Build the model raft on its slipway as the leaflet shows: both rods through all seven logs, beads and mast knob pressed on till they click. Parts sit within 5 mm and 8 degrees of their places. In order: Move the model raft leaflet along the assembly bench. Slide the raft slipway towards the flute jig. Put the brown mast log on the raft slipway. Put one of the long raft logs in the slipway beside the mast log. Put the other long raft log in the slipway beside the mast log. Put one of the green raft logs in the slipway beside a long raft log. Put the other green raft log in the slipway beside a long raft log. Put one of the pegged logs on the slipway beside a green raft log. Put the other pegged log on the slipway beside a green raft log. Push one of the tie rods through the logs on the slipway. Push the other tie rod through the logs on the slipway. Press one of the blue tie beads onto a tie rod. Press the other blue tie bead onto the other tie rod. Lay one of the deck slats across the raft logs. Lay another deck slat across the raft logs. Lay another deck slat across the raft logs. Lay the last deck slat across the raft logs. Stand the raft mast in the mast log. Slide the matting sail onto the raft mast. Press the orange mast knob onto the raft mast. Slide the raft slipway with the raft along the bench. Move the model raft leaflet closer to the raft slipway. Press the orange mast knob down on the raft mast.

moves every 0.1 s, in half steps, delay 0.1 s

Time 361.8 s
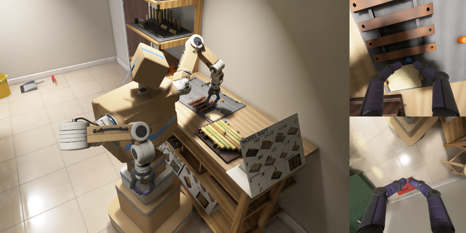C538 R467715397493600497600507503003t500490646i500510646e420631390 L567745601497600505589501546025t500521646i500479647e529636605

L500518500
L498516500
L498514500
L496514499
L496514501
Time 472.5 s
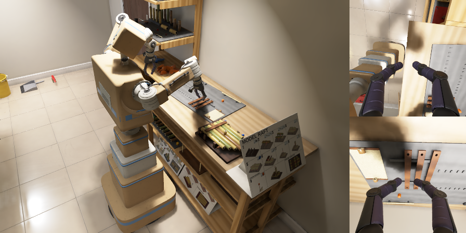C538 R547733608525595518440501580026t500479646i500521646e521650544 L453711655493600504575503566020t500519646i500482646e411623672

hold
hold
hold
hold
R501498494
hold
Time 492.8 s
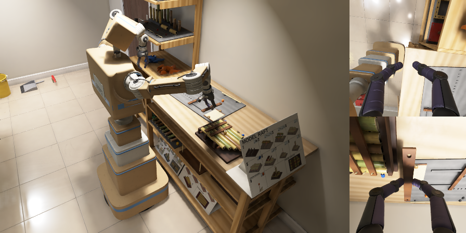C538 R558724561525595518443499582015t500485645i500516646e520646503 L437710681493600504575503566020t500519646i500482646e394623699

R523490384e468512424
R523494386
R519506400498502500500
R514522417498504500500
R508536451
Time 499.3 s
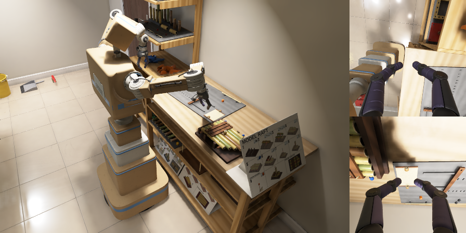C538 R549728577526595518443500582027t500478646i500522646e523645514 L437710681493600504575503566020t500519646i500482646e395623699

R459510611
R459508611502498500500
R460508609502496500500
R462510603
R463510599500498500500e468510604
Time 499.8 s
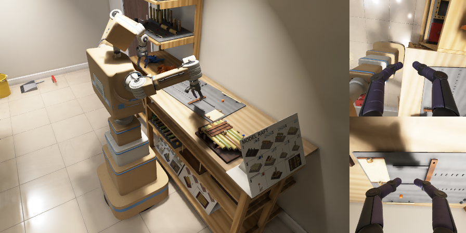C538 R540731604525595519441500581027t500478646i500522646e522647538 L437710681493600504575503566020t500519646i500482646e394623699

R467508588500498500500e464508591
R474504569
R485502542
R493500517
hold
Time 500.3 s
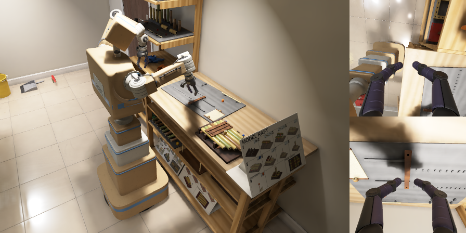C538 R534733623525595518440500580027t500478646i500522646e514649559 L437711681493600504575503566020t500519646i500482646e394623699

hold
hold
hold
hold
R499498494
R501498492
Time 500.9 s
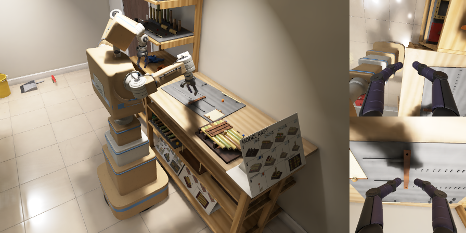C538 R534733623525595519440500580027t500478646i500522646e514649559 L437711681493600504575503566020t500519646i500482646e394623699

hold
hold
hold
R498518498t500501500i500499500
R500540498t500505498i500493498
R502550498t500502500i500498500
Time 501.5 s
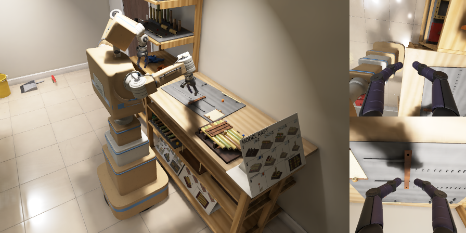C538 R534736623525595519440500580026t500479646i500521646e515652559 L437710681493600504575503566020t500519646i500482646e394623699

R501550496t500506498i500491497
R501540496500500500500t500500501i500499500
R499532496t500498501i500503501
R498528498
R498524498i500504502
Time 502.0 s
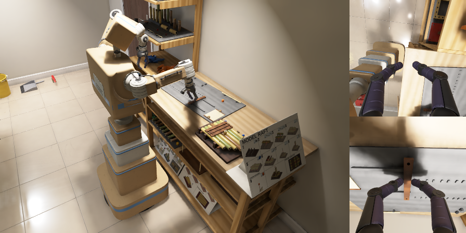C538 R534748623525595518440500580020t500481646i500517645e515659561 L437710681493600504575503566020t500519646i500482646e394623699

R499514496
hold
hold
hold
Rt500505500i500495500
hold
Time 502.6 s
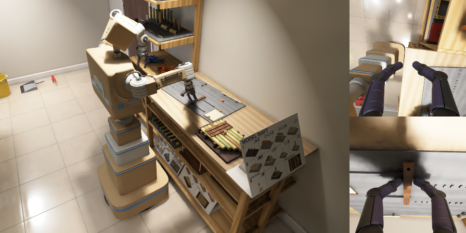C538 R534751622525595518440500580024t500480646i500520647e515661561 L437710681493600504575503566020t500519646i500482646e394623699

Rt500505500i500494500
Rt500501500i500498499
Rt500512495i500482492
Rt500523488i500466481
Rt500530482i500457472
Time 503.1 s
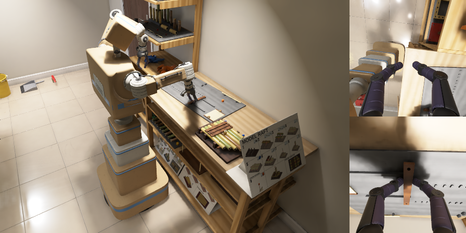C538 R534751622525595518440500580016t500484646i500516647e515661561 L437710681493600504575503566020t500519646i500482646e394623699

Rt500529483
hold
Rt500528484
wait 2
R498492498
R498480498
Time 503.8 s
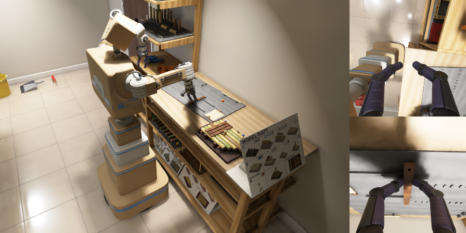C538 R534751622525595518440500580013t500486645i500515646e515661561 L437710681493600504575503566020t500519646i500482646e394623699

R500466498
R500452498
R499436496e497460495
R499418496e493446495
R499420496
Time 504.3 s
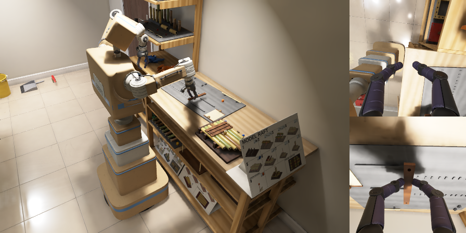C538 R534741623525595519440500580013t500486645i500515646e515654559 L437711681493600504575503566020t500519646i500482646e394623699

R498436498
R498458498
R500482498
R500494498
hold
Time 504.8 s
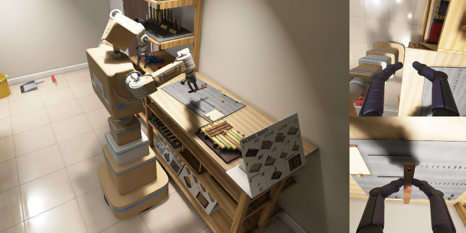C538 R534727623525595518440500580013t500486645i500515646e514645558 L437710681493600504575503566020t500519646i500482646e394623699

hold
R498494477500494500500
R499490455500486500500
R503486436500480500500
R504486428500478502500
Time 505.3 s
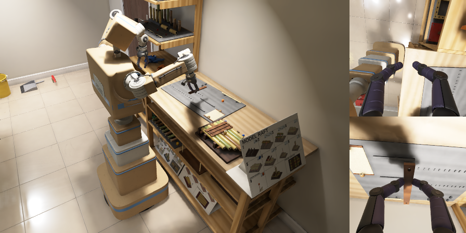C538 R535726617524595520435500576013t500486645i500515646e516644553 L437711681493600504575503566020t500519646i500482646e394623699

R502486440500482502500
R500490453500486500500
R500494474500492500500
hold
hold
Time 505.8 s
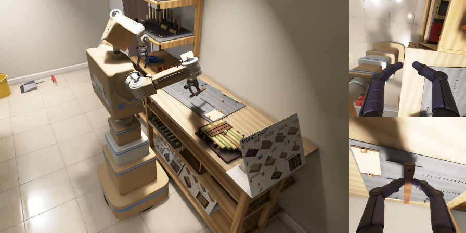C538 R535724605521595523426500567013t500486645i500515646e521643537 L437710681493600504575503566020t500519646i500482646e394623699

hold
B500499500
B500492496
B499478489
B498463482
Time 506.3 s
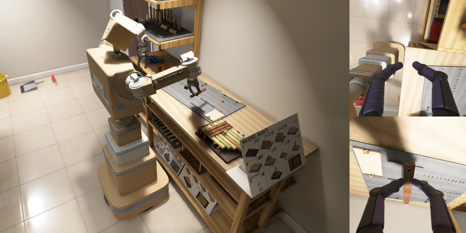C538 R536724603521595522426500568013t500486645i500515646e521643536 L439711680494600503575503566020t500519646i500482646e396623698

B497452477
B497445473
B497446473
B497451476
B497460481
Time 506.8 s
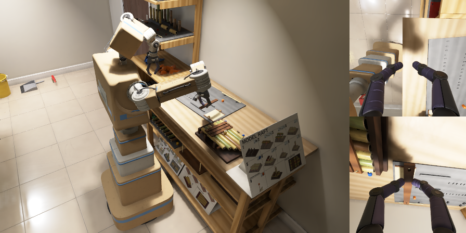C538 R552724563523595521433500574013t500486645i500515646e530643498 L462710649494600504581503558020t500519646i500482646e421623672

B499476488
B500489494
B501486493
B503474487
B504460480
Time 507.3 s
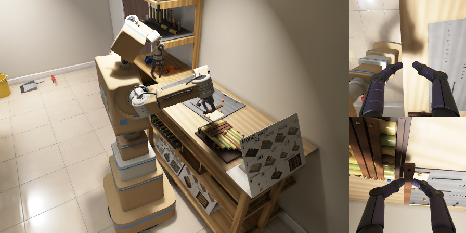C538 R555724552524595519436501577013t500486645i500515646e532643488 L469711641494600504583503555020t500519646i500482646e428623665

B505449475
B505445473
B505447474
B505454477
B504466483
